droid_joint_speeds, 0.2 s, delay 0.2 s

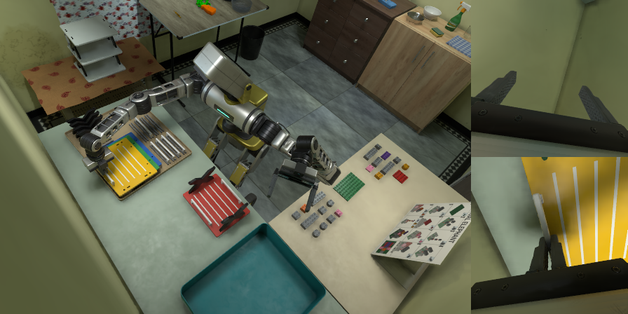R joints 89 18 -79 34 81 -95 -69, 620 -238 91, 0 0 -100, -100 9 0, 7. L joints 145 92 -87 116 -117 80 -146, 393 490 482, 93 34 -17, -34 94 0, 110. Torso joints 306. Base. Camera 875 558 1268, -51 -30 -81, -64 76 12

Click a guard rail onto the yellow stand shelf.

[-0.04, 0.00, 0.00, 0.01, -0.01, 0.04, 0.00, 1.00, 0.00, 0.00, 0.00, 0.00, 0.00, 0.00, 0.00, 0.00, 0.000, 0.000, 0.000, 0.00]
